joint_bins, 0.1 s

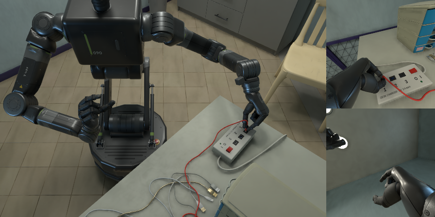R joints 57 24 -84 97 -125 -77 -152, 401 39 243, 1 80 59, 28 -57 77, 28, tips 15 17 125, 15 77 125, 6 44 74, -10 40 66, -22 39 59. L joints -22 47 53 115 56 -69 45, 375 559 61, 34 -30 -89, -67 -74 -1, 0, tips 16 -37 124, 17 -53 125, 6 -45 63, -10 -43 56, -22 -42 50. Torso joints 180. Camera 942 224 826, -65 1 -76, 1 100 0

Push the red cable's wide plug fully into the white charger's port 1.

128 128 128 128 128 128 128 75 128 128 128 128 128 128 128 128 128 128 128 128 128 128 128 129 127 129 126 132 129 126 0 128 128 128 128 128 128 128 128 128 128 128 128 128 128 128 128
